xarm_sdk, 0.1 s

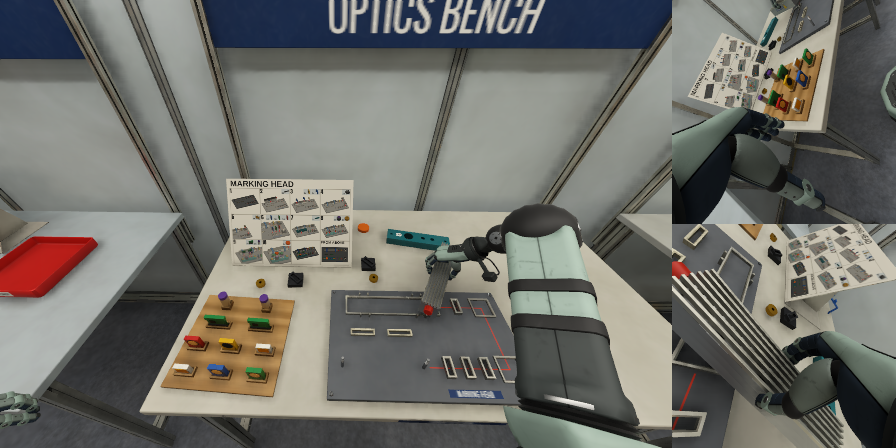R 510 -428 91, 0 -1 -100, 69 72 -1, 42, tips 13 12 105, 20 66 105, 6 66 106, -9 36 47. L 320 475 182, 0 0 -100, -57 82 0, 81, tips 13 10 103, 18 -89 104, 3 -89 105, -11 -90 102. Base. Head -13 40. Camera 138 -21 670, 74 -18 -65, -23 -97 0
right.set_servo_cartesian([509.6, -428.0, 91.2, -179.5, 0.2, 136.3])
right.set_gripper_position(440)
right.move_thumb(12.9, 11.6, 104.6)
right.move_index(19.7, 65.9, 105.4)
right.move_middle(5.9, 65.9, 105.5)
right.move_ring(-8.7, 36.0, 46.6)
left.set_servo_cartesian([320.4, 474.9, 181.9, -179.9, -0.2, -144.9])
left.set_gripper_position(850)
left.move_thumb(12.6, 10.3, 103.3)
left.move_index(17.7, -89.0, 104.3)
left.move_middle(3.4, -89.5, 105.3)
left.move_ring(-10.6, -90.1, 102.1)
base.move(0.0, 0.0, 0.0)
head.move(-13.4, 40.2)

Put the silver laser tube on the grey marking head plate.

right.set_servo_cartesian([504.8, -402.1, 94.3, -179.6, 0.4, 155.6])
right.set_gripper_position(285)
right.move_thumb(15.7, 46.9, 93.4)
right.move_index(18.0, 47.0, 101.4)
right.move_middle(4.6, 48.2, 100.0)
right.move_ring(-8.7, 36.0, 46.5)
left.set_servo_cartesian([319.7, 475.3, 181.3, -179.8, -0.2, -144.9])
base.move(-0.2, 0.2, 0.0)
